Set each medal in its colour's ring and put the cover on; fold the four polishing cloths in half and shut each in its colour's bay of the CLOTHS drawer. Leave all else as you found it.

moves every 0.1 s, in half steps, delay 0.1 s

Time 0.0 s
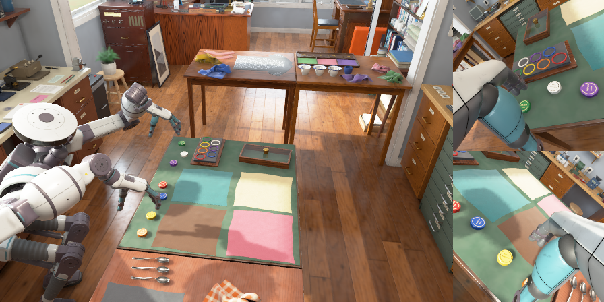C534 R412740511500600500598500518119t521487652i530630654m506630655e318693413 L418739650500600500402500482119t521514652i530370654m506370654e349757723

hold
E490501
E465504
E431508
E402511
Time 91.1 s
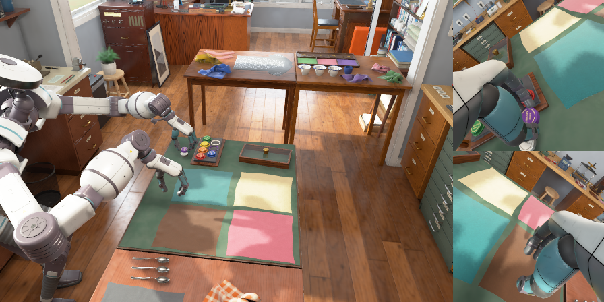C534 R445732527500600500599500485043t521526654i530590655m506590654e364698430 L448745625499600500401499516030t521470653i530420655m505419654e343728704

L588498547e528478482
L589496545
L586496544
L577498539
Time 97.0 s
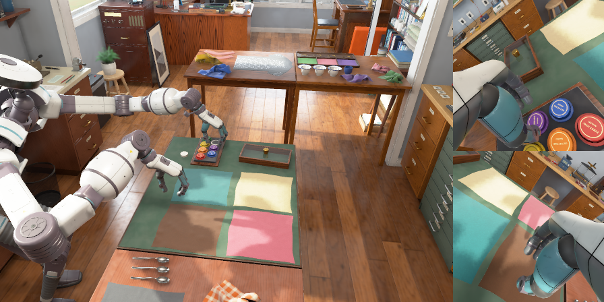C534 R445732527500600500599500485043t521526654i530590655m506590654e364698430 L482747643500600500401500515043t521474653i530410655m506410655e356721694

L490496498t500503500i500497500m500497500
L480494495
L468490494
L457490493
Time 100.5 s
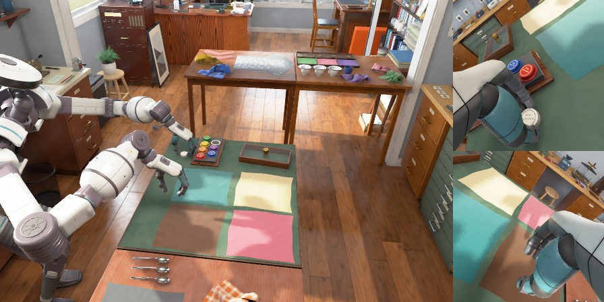C534 R445732527500600500599500485043t521526654i530590654m506590654e364698430 L444760636500600500401500515034t521475653i530421655m506419655e331732711

Lt501494499
Lt500493499i500504498
Lt500492499i500505498m500502499
Lm500503499
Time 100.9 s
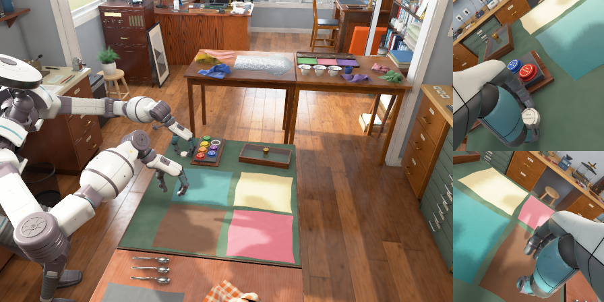C534 R445732527500600500599500485043t521526654i530590655m506590654e364698430 L444760636500600500401500515031t521473653i530421655m506420654e331732711

Lt500491499i500505499
L500496500
L500490500
L500484500
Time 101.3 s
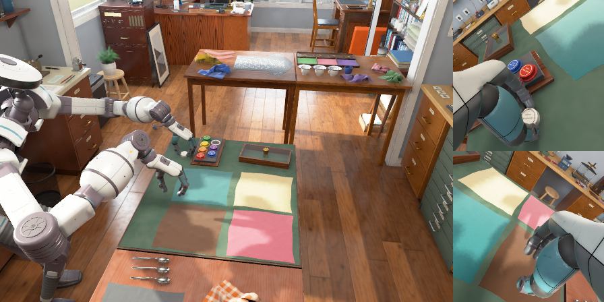C534 R445732527500600500599500485043t521526654i530590655m506590654e364698430 L444760636500600500401500515030t521472653i530422654m506420654e331732711

L500480500
L501474503
L501470503
L499478502t501490498i499506498m500504499
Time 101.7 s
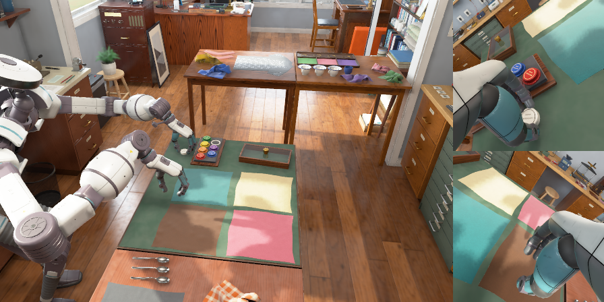C534 R445732527500600500599500485043t521526654i530590655m506590654e364698430 L444755637500600500401500515030t521472653i530422654m506420654e332731711

Lt501489498i499507498m500505499
Lt501488498
hold
L502498501
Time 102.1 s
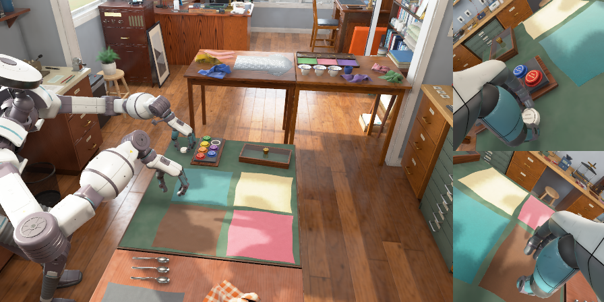C534 R445732527500600500599500485043t521526654i530590655m506590654e364698430 L444754637500600500401500515030t521472653i530422654m505421655e333730712

L506488501
L512476503
L523468508
L534466513
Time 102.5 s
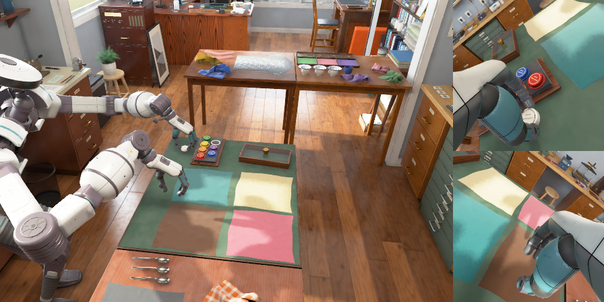C534 R445732527500600500599500485043t521526654i530590655m506590654e364698430 L446751637500600500401500515030t521471653i530422654m505421655e334729711

L550472521
L564482527e532480484
L576490535e535480481
Re500494500 L583494540e538482475
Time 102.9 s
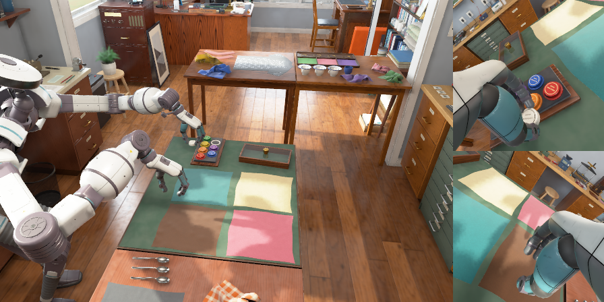C534 R445732527500600500599500485043t521526654i530590654m506590654e364698430 L457746642500600500401499515030t521471653i530422654m505421655e340725708

L583498545t500489497m501505498e537484473
L580496546
L573498542
L567498535
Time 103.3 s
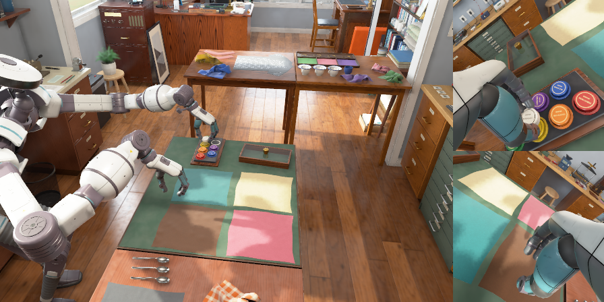C534 R445732527500600500599500485043t521526654i530590655m506590654e364697430 L474745651499600500401499515030t521472653i530422654m506421655e348721702

L550510525
L532518517
L517526510
L508526506
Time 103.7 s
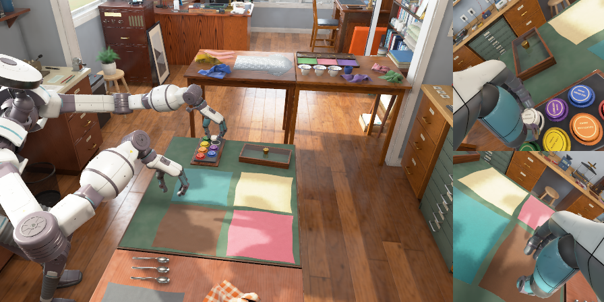C534 R445732527500600500599500485043t521526654i530590655m506590654e364697430 L484747656499600500401499515030t521472653i530422654m506421655e354720697

L502520501
L500512500
hold
hold
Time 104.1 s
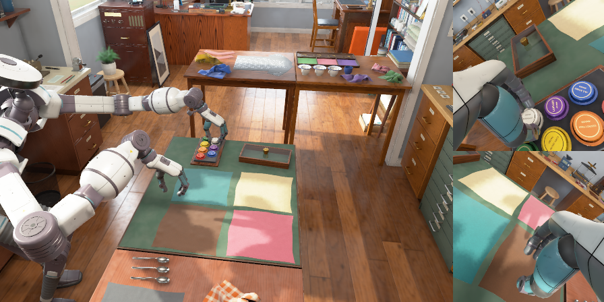C534 R445732527500600500599500485043t521526654i530590654m506590654e364697430 L484751656500600500401500515030t521472653i530422654m506421655e353722696

hold
L501504503
L500508504
L500510504
L501508503
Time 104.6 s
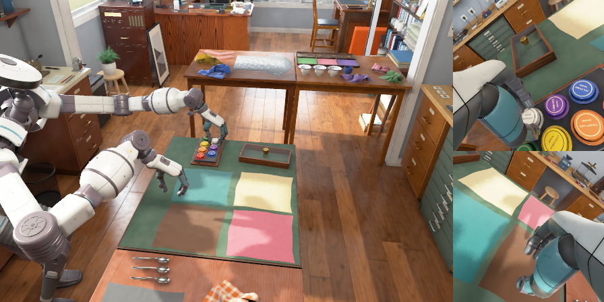C534 R445732527500600500599500485043t521526654i530590655m506590654e364697430 L484752657500600500401500515030t521472653i530422654m506421655e353722696

hold
L500502500
hold
L500500500
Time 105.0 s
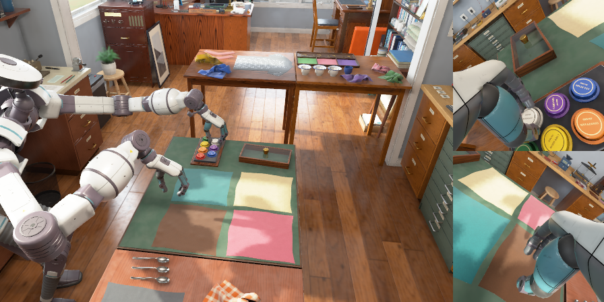C534 R445732527500600500599500485043t521526654i530590655m506590654e364697430 L485753657500600500401500515030t521472653i530422654m506421655e353723696

Lt499489498
L500502500
L502504501
hold
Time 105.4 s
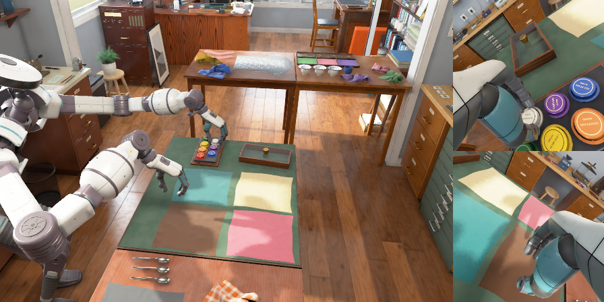C534 R445732527500600500599500485043t521526654i530590655m506590654e364697430 L485754657500600500401500515030t521471653i530422654m506421655e353723696

hold
hold
Lt500494499i500503499m500503499
Lt500501500i500501500m500501500
Li500499500m500499500
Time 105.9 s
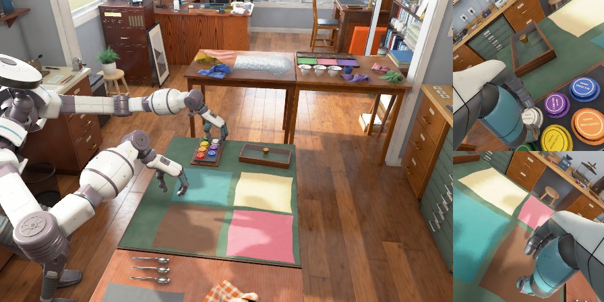C534 R445732527500600500599500485043t521526654i530590654m506590654e364697430 L485754657500600500401500515030t521472653i530422654m506421654e353723696

hold
L500502500t500501500i500498500m500498500
Lm500498500
Lt500505500i500494500m500493500
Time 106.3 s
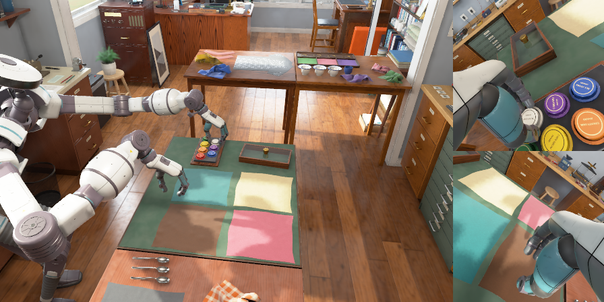C534 R445732527500600500599500485043t521526654i530590655m506590654e364697430 L485754657500600500401500515033t521474653i530420654m506420654e353723696

Li500490500m500488500
Lt501502500m500487500
Lt501499500i500495500m500493500
L500498500t501497500m500500501
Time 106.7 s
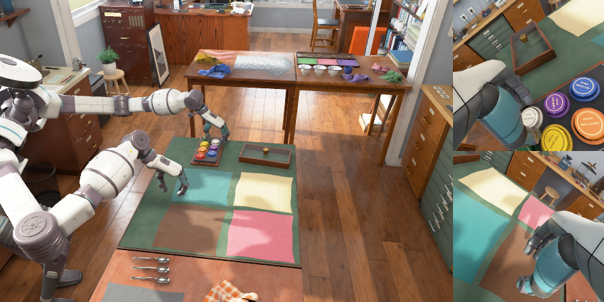C534 R445732527500600500599500485043t521526654i530590655m506590654e364697430 L485754657500600500401500515048t521478653i530411654m506408654e353723696

L503494499t500497500
L503488499m500503500
L501480498
L500474500e502484505
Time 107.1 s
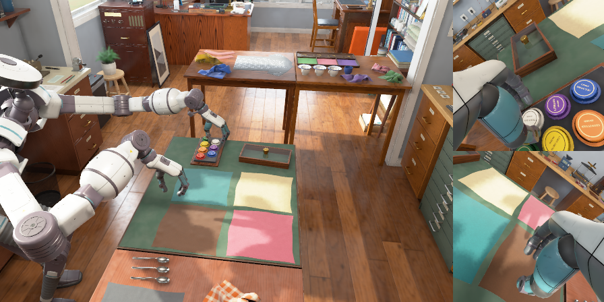C534 R445732527500600500599500485043t521526654i530590655m506590654e364697430 L485753657500600500401500515044t521475653i530410654m506410655e353722696

L499470502e504480506
L499474502
L500486500
hold
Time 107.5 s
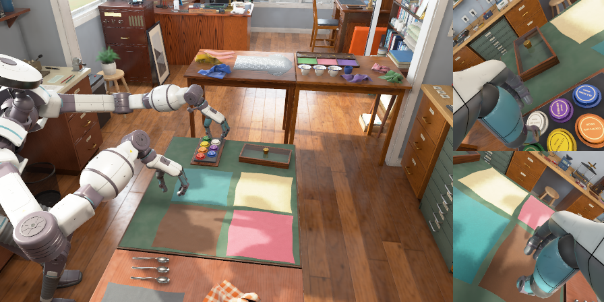C534 R445732527500600500599500485043t521526654i530590655m506590654e364697430 L485747657500600501401500515044t521474653i530410654m506410654e354719697

hold
hold
L496494500498498499500t500503500i500496500m500496500
L494490499498492499500
L490486498500486500500m500497500
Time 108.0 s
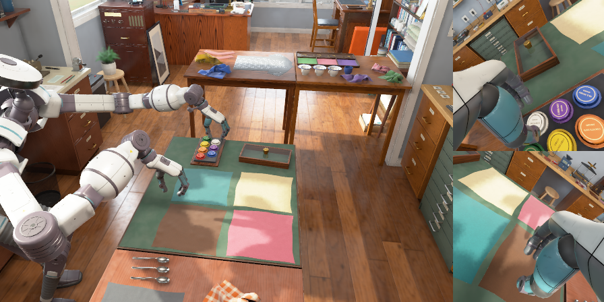C534 R445732527500600500599500485043t521526654i530590655m506590654e364697430 L485747657500600500401500515045t521475653i530410654m506410654e354719697

L486482496500484500500
L483478494500480500500
L482476496500478500500
L482474496499478502500
